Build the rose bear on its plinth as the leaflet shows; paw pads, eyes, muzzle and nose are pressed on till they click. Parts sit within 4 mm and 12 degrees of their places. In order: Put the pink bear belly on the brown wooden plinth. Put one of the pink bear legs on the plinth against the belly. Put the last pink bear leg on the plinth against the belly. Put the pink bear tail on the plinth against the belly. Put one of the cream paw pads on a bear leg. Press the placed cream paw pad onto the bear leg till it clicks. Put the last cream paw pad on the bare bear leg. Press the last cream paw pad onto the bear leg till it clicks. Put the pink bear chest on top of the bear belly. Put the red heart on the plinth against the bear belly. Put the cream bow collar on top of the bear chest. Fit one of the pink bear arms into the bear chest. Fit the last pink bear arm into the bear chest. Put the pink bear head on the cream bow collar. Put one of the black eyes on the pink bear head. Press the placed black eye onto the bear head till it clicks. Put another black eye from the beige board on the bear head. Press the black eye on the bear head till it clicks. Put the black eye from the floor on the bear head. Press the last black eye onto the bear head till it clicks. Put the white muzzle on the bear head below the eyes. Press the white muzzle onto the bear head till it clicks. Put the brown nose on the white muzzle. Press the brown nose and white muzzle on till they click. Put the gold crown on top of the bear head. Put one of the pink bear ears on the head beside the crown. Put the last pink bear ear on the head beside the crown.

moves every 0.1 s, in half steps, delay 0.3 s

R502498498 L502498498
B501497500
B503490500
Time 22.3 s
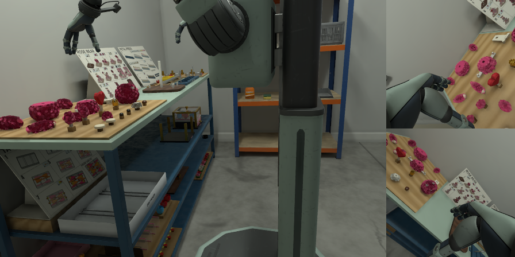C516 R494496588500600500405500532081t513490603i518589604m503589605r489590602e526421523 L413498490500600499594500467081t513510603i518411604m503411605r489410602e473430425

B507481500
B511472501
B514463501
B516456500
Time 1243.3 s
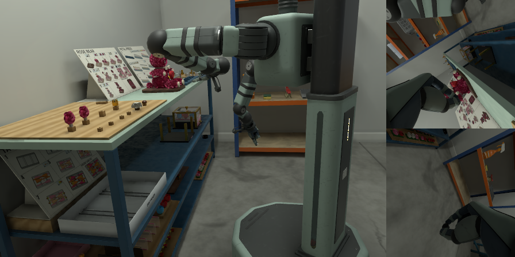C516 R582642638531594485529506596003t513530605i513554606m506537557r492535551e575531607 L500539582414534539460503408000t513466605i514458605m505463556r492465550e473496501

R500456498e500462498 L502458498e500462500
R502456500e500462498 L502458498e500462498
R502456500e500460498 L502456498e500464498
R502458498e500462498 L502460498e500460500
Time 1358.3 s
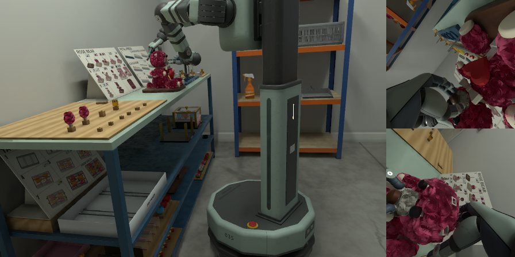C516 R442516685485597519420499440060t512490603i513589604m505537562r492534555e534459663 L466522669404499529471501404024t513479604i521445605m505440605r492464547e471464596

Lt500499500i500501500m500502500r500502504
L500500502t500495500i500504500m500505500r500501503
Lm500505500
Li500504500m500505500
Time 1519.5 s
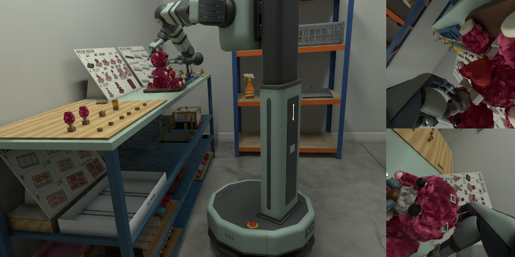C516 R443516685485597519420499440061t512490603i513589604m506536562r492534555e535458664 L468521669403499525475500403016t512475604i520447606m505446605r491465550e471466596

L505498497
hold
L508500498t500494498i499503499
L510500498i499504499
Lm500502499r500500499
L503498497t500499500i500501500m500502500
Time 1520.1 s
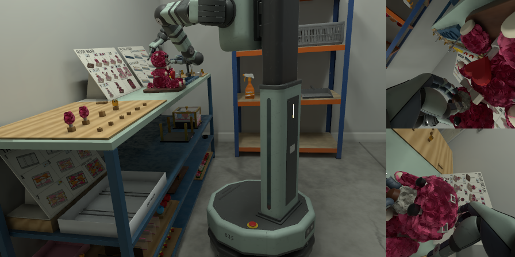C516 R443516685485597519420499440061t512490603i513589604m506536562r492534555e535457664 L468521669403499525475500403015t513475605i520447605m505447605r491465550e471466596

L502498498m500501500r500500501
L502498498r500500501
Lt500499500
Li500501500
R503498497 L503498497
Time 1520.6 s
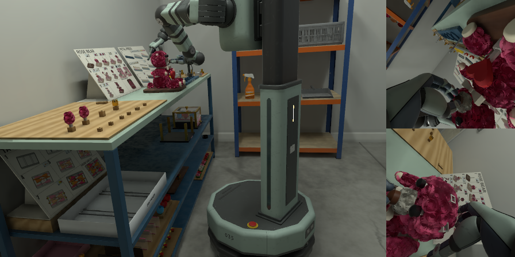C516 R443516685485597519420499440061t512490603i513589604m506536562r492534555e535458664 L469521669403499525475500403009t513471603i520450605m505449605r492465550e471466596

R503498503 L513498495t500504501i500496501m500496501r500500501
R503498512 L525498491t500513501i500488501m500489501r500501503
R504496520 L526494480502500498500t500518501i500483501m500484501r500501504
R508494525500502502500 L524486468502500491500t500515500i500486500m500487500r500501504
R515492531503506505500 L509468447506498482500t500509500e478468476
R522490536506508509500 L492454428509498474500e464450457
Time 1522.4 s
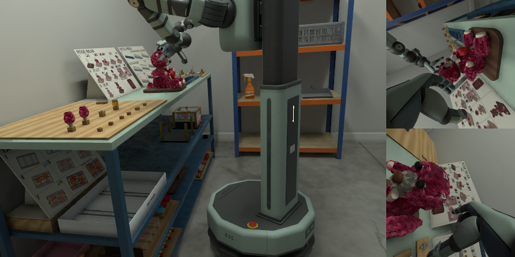C516 R451514699477596512411484458061t512490603i513589604m506536562r492534555e546455674 L458515628414546522482513402045t512490605i520432606m505432605r492466556e450451553

R506498499496502501500 L492500481499500494500e500594418
R506500501497502503500e506514507 L483500477e508566433
R507498503e506512507 L483500479499500496500e507530456
R511498502496504501500 L482502473498500492500e507504459
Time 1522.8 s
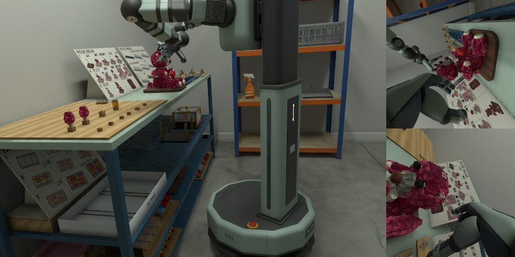C516 R451514700476596511410482460061t512490603i513589604m506536562r492534555e547454675 L457516625417552522483514402045t512490605i520432606m505432605r492466556e447467537

R515498503491508504500 L463508445494498483500e517484429
R517498504487512507500 L453512424494498473500
R519496502487514507500 L449514419494498471500
R518496500487514507500 L448514419494500471500
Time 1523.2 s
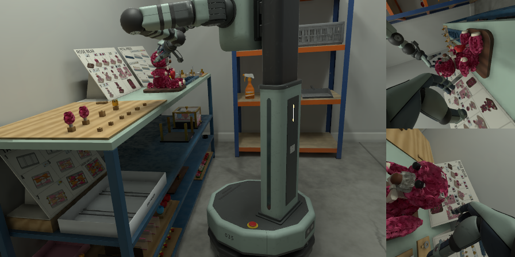C516 R452514700475596509410480462061t512490603i513589604m506536562r492534555e549455677 L453516620419555521484513402045t512490605i520432606m505432605r492466556e448476525

R518500500487514507500 L446512422494500471500
R518502498487512507500 L446512424494500471500
R518500496487512507500 L447512426492500471500
R517502494489514506500 L449514425492502471500
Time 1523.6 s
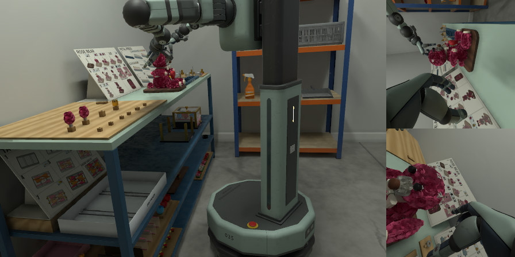C516 R455514700471596502407472474061t512490603i513589604m506536562r492534555e556454681 L442520602433572517487511401045t512490605i520432606m505432605r492466556e458472502

R515502493490516508500 L454520422492504471500
R516502490490514508500 L460524421491504469500
R519504492490514508500 L466528421491506469500
R517504494488514509500 L469530423489508470500
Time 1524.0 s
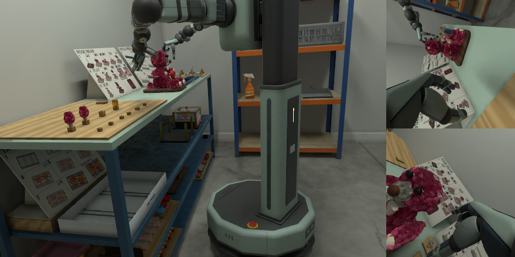C516 R459514700466594497407466486061t512490603i513589604m506536562r492534555e562454685 L430524585450586513489509401045t512490605i520432606m505432605r492466556e468472489

R517506492487514507500 L469534423487510468500
R516504490489514506500 L471534422489510468500
R517504492490514508500 L472532420489510470500
R515502493490514508500 L478532427490508474500
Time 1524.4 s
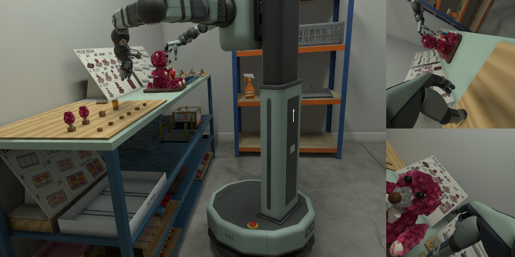C516 R461515698460591493409459500061t512490603i513589604m506536562r492534555e568455687 L423530567473596508486505401045t512490605i520432606m505432605r492466556e470472487

R513502495491512506500 L488532445494504483500
R511502495495508503500 L495530460496502493500
R509500496497506503500 L500524471
R507500496497504503500 L500518482
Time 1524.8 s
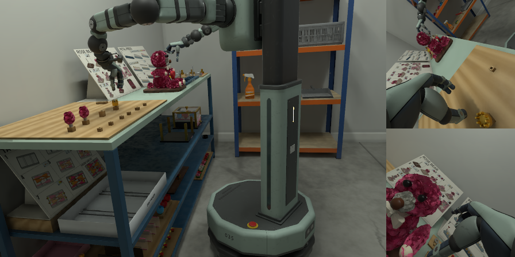C516 R464516696454588490412455514061t512490603i513589604m506536562r492534555e573457689 L417538549496600502480502402045t512490605i520432606m505432605r492466556e464471493

R506502499 L501512487
R506500499498502500500 L502508491
R504500499
hold
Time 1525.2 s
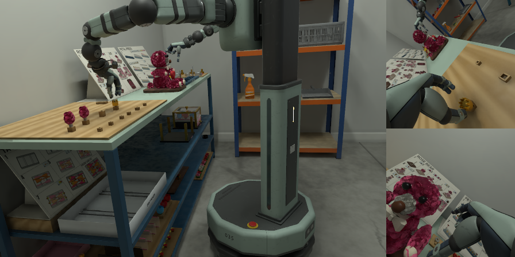C516 R465516695451587489414454520061t512490603i513589604m506536562r492534555e576458690 L416544542500600501479501402045t512490605i520432606m505432605r492466556e463472494

hold
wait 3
R504498501 L505496503
hold
hold
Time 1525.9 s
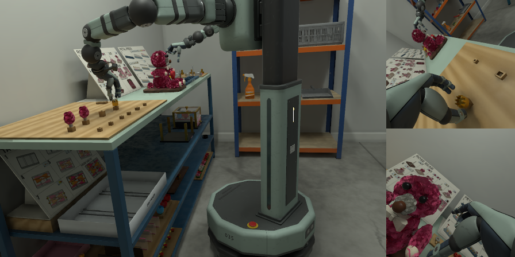C516 R466517695451586489414454521061t512490603i513589604m506536562r492534555e576458690 L416545541500600501479501402045t512490605i520432606m505432605r492466556e463472494

L502498500
hold
L502500500t500497500i500502500m500502500
L502502500t500494500r500500499
L500506498t500498500i500501500m500501500r500499500
L500512498i500501500m500501500r500499500
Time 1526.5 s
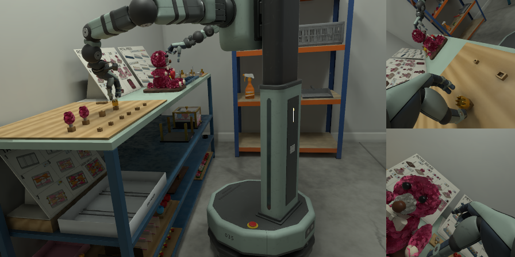C516 R466517695451587489414454521061t512490603i513589604m506536562r492534555e576458690 L416545542499600501479501402045t512490605i520432606m505432605r492466556e463472494

L502516500r500500501
L502516500
L502514500
L502512500
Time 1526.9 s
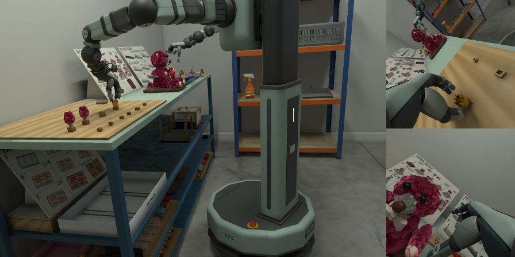C516 R466517695451586489414454521061t512490603i513589604m506536562r492534555e576458690 L416547541500600501479501402040t512486605i520434606m505433605r492466555e463473495

L504510499
L502506502
L502504502
hold
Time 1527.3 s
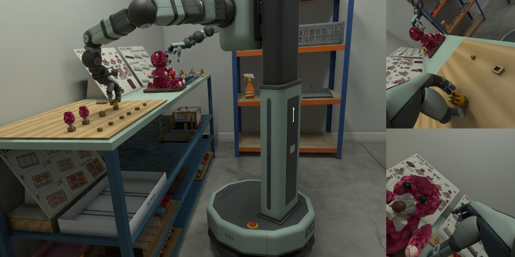C516 R466517695451587489414454521061t512490603i513589604m506536562r492534555e576458690 L416551541500600501479501402040t512487605i520434606m505434605r492466556e462473496

hold
Lt500499500i500502500m500501500
Lt500496500i500505500m500505500
L504496501t500495500i500506500
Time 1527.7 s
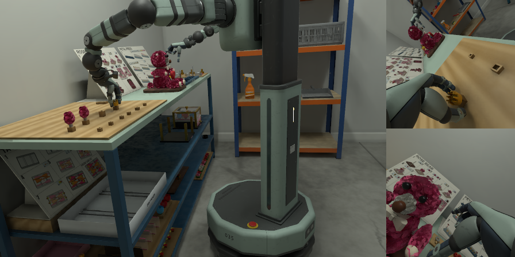C516 R466517695451587489414454521061t512490603i513589604m506536562r492534555e576458690 L416552541500600501479501402040t512487605i520434606m505434605r492466556e462473496

Lt500495500i500506500m500505500
Lt500495500i500506500m500505500
Lt500496500i500506500m500505500
Lt500496500i500506500m500505500
Lt500495500i500506500m500505500
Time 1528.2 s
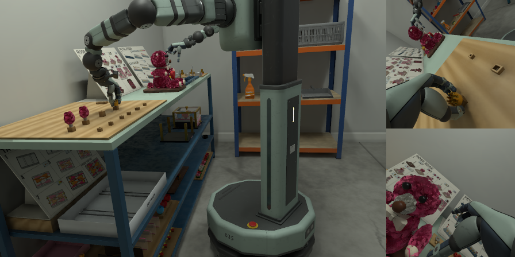C516 R466517695451587489414454521061t512490603i513589604m506536562r492534555e576458690 L416552542500600501479501402030t512482605i520441606m505439605r492466556e462473496

Lt500498500i500503500m500505500
Lt500500499i500501499m500505500
Lt500496499i499504499m500501499r500500499
Lt501487497i499508498m500504498r500500498
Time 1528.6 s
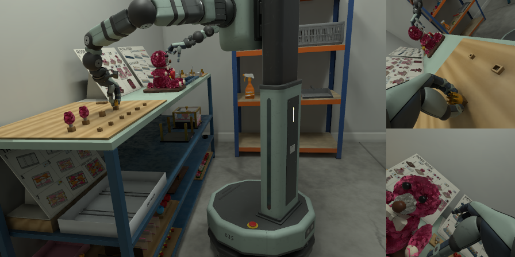C516 R466517695451587489414454521061t512490603i513589604m506536562r492534555e576458690 L416552542500600501479501402021t512479605i520446606m505445605r492466556e462473496

Lt502482495i499510497m500505497r500500497
Lm500506497
L502496500t502484496r500500498
L502494500m500507497r500500498
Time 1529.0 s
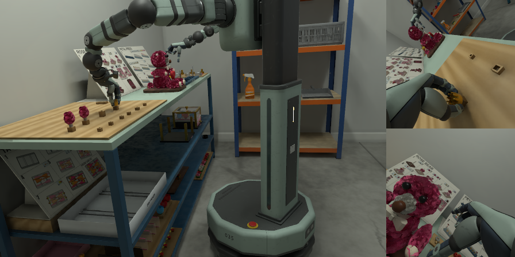C516 R466517695451587489414454521061t512490603i513589604m506536562r492534555e576458690 L416552542500600501479501402019t512478604i520448606m505447605r492466555e462473496

L502492500i497510497r500500498
L503488497t502483495r500500498
L503486497r500500498
L502486500r500500498
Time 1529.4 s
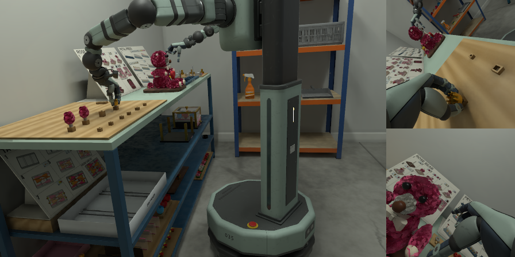C516 R466517695451587489414454521061t512490603i513589604m506536562r492534555e576458690 L416551541500600501479501402018t512478604i521448606m505447605r492466552e462473496

L502484502t502481494i498512496m499508497r500499498
L504482499r500499498
L504482499m500509497r500499498
L502482500t503480494i498512496
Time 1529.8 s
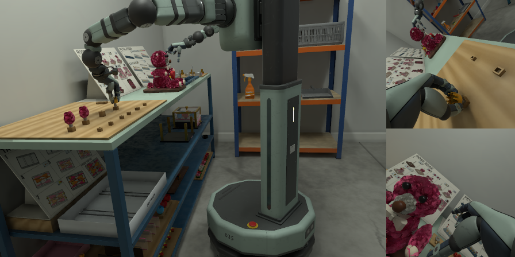C516 R466517695451586489414454521061t512490603i513589604m506536562r492534555e576458690 L416549541500600501479501402018t512477604i520447606m505447605r492466550e462473495

L500482500r500499499
L502482502
L502486502t503479493
hold
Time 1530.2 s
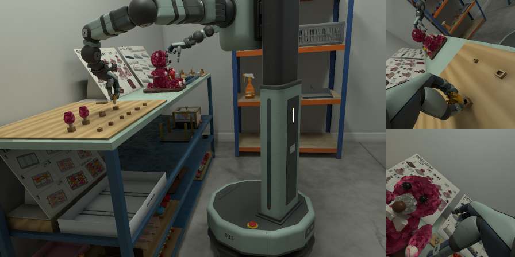C516 R466517695451586489414454521061t512490603i513589604m506536562r492534555e576458690 L416545541499600501479501402018t512478604i520448606m506447605r492465548e463472495

hold
hold
L502486502
L505472505
L508460508
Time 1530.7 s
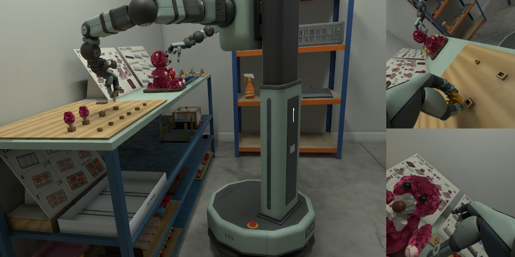C516 R466517695451587489414454521061t512490603i513589604m506536562r492534555e576458690 L416543541499600501479501402018t512477604i520448606m506447605r492464547e463472494

L510452516
L512452538
L519452559
L523454575500498500500
